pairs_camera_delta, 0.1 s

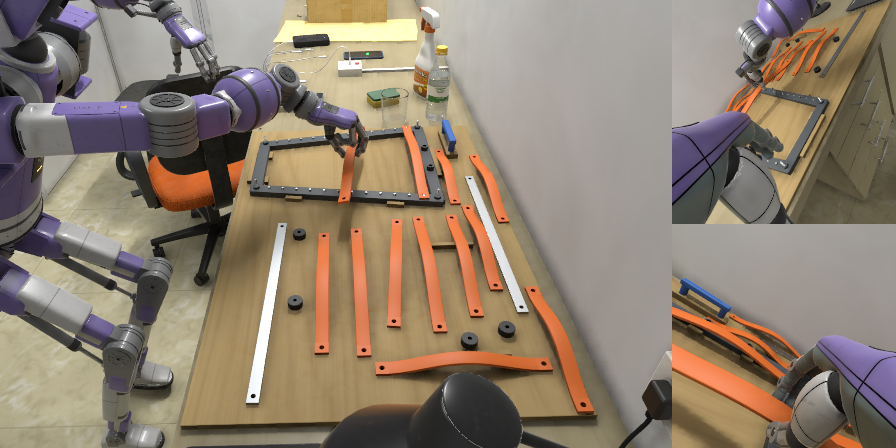R 33 -170 1200, 27 78 56, 95 -15 -26, 19, tips 15 29 124, 24 63 125, 7 63 125, -10 36 62. L -373 -394 1346, 4 79 61, -83 -32 47, 96, tips 15 12 123, 21 -106 124, 4 -106 125, -13 -107 122. Base. Camera 1479, -3 -79 -61

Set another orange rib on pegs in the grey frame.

R: position x=+2 y=+1 z=+1 rotation rx=+0.0 ry=-0.1 rz=+0.1 grip=-14 thumb thumb_x=+1 thumb_y=+12 thumb_z=-3 index index_x=-1 index_y=-6 index_z=-2 middle middle_x=+0 middle_y=-6 middle_z=-2 ring ring_x=+0 ring_y=+0 ring_z=+0 | L: position x=+2 y=+1 z=+0 rotation rx=+0.0 ry=-0.1 rz=+0.1 | base forward=+28 left=-2 turn_left=+1.7
